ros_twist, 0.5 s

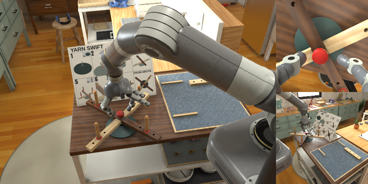R 558 320 105, 1 -3 -100, 5 -100 3, 58, tips 0 -42 176, 30 125 157, 0 39 178, -30 123 158. Base. Camera -243 525 885, 73 -26 -64, -37 -93 -4

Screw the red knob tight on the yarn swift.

twist: {linear: {x: -0.012, y: -0.009, z: 0.222}, angular: {x: -0.01, y: 0.00, z: 0.07}}
gripper: {position: 0.059}
thumb: {thumb_x: 0.000, thumb_y: 0.000, thumb_z: 0.000}
index: {index_x: 0.000, index_y: 0.000, index_z: 0.000}
middle: {middle_x: 0.000, middle_y: 0.000, middle_z: 0.000}
ring: {ring_x: 0.000, ring_y: 0.000, ring_z: 0.000}
cmd_vel: {linear: {x: 0.000, y: 0.000}, angular: {z: 0.000}}
